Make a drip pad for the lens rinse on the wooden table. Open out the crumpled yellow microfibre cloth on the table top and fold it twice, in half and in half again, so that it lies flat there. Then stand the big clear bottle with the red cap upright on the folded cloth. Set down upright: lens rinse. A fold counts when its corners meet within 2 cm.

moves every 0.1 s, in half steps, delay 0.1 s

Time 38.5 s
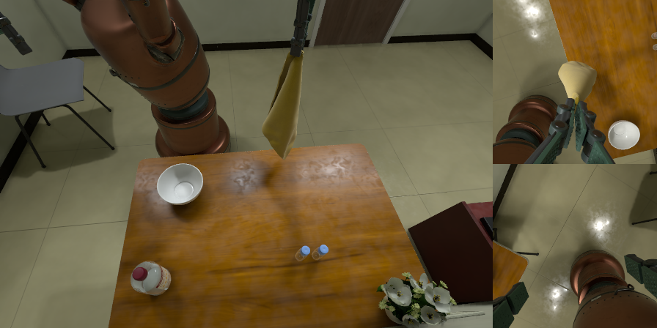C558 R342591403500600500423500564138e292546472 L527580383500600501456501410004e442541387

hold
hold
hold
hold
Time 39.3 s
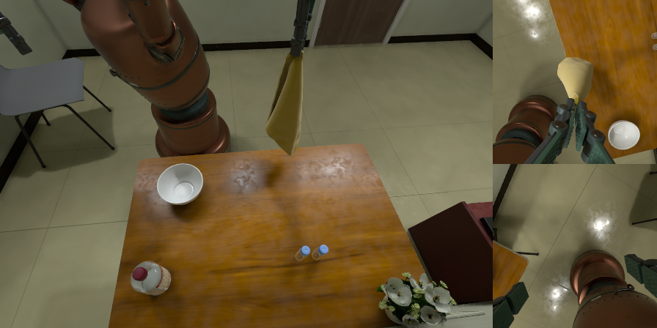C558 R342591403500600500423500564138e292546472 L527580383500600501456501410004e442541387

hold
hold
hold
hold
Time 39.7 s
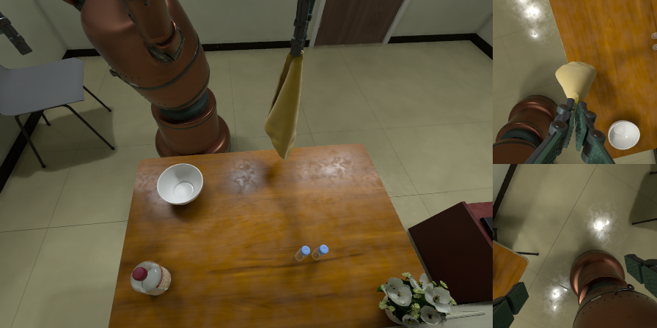C558 R342591403500600500423500564138e292546472 L527580383500600501456501410004e442541387

hold
hold
hold
hold
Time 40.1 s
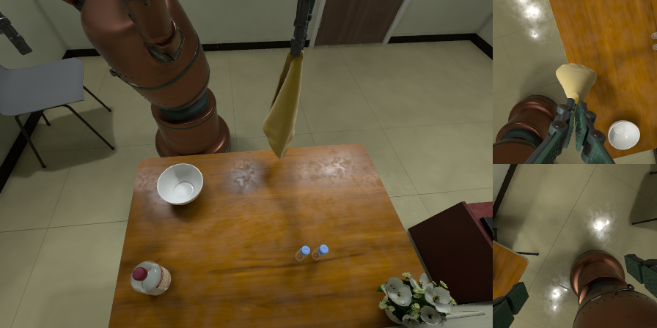C558 R342591403500600500423500564138e292546472 L527580383500600501456501410004e442541387

hold
hold
hold
hold
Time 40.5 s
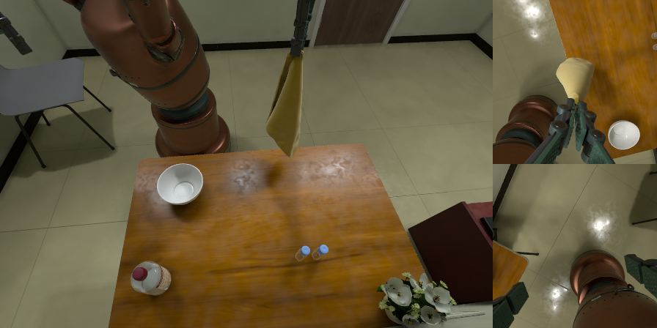C558 R342591403500600500423500564138e292546472 L527580383500600501456501410004e442541387

hold
hold
hold
hold
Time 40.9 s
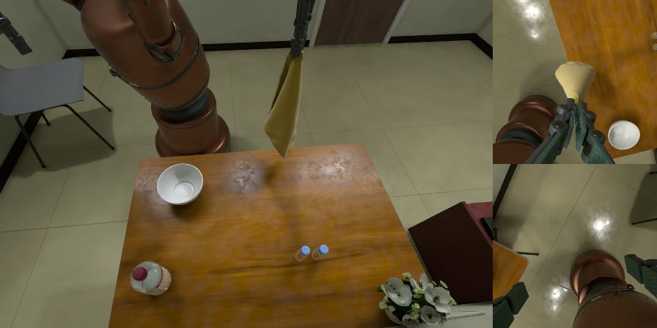C558 R342591403500600500423500564138e292546472 L527580383500600501456501410004e442541387

hold
hold
hold
hold
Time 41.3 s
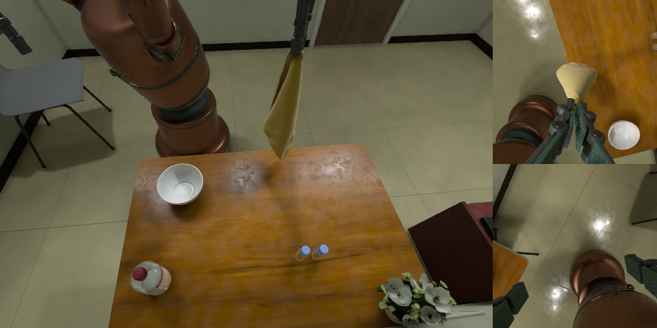C558 R342591403500600500423500564138e292546472 L527580383500600501456501410004e442541387

hold
hold
hold
hold
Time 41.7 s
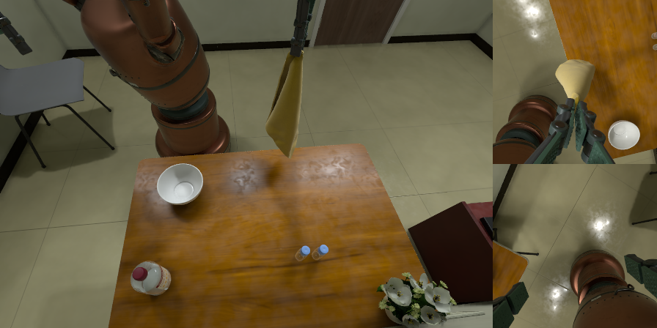C558 R342591403500600500423500564138e292546472 L527580383500600501456501410004e442541387

hold
hold
hold
hold
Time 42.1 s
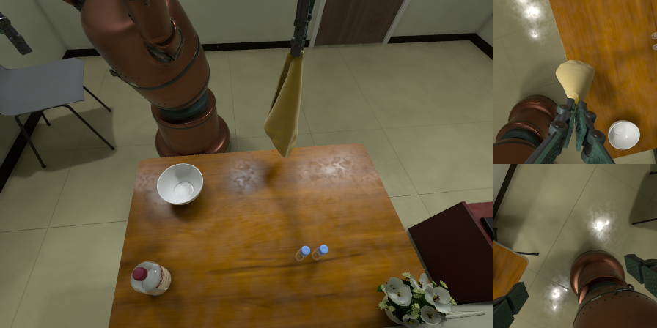C558 R342591403500600500423500564138e292546472 L527580383500600501456501410004e442541387

hold
hold
hold
hold
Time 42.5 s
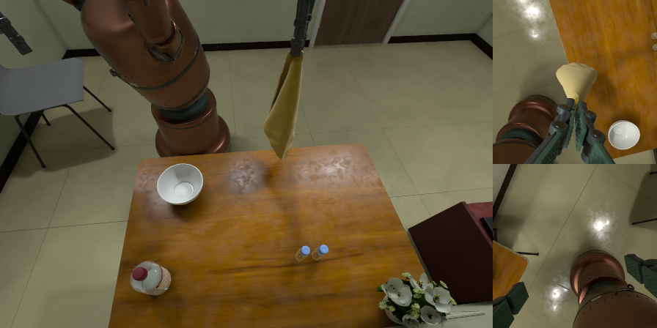C558 R342591403500600500423500564138e292546472 L527580383500600501456501410004e442541387

hold
hold
hold
hold
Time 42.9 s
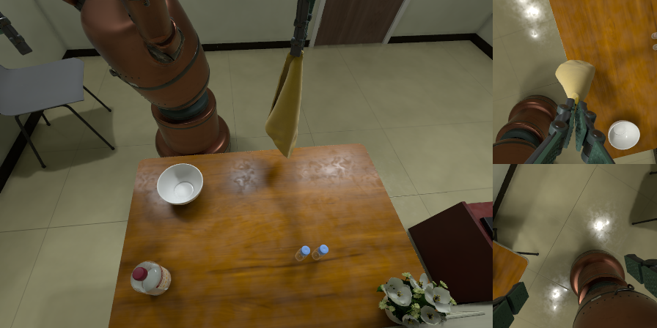C558 R342591403500600500423500564138e292546472 L527580383500600501456501410004e442541387

hold
hold
hold
hold
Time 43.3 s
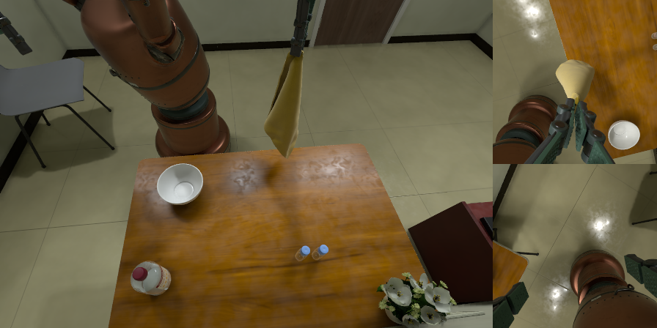C558 R342591403500600500423500564138e292546472 L527580383500600501456501410004e442541387

hold
hold
hold
hold
